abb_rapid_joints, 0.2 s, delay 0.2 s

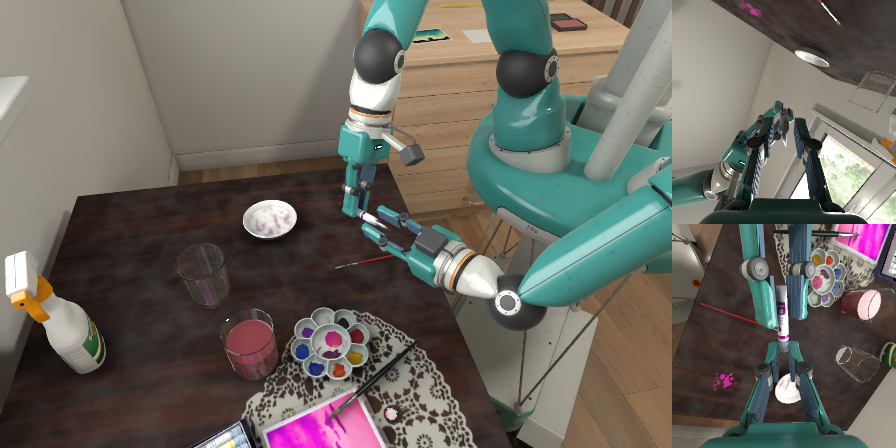R joints 16 14 120 -21 26 -79, 463 -322 158, 31 7 -95, 93 -24 28, 11. L joints -23 72 77 83 62 -121, 477 -267 157, -21 -97 -14, 93 -15 -34, 26. Torso joints 505. Camera 906 -63 640, -58 -39 -72, -57 82 1
T_ROB_R: MoveAbsJ [16.3,13.5,119.8,-21.0,26.5,-79.1], vmax, fine, tool0;
T_ROB_R: g_MoveTo 10.6;
T_ROB_L: MoveAbsJ [-22.8,72.3,77.5,82.9,61.9,-121.2], vmax, fine, tool0;
T_ROB_L: g_MoveTo 26.4;
Set_torso [505.0];

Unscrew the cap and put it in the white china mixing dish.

T_ROB_R: g_MoveTo 0.0;
T_ROB_L: MoveAbsJ [-23.0,72.2,77.6,83.1,61.8,-165.4], vmax, fine, tool0;
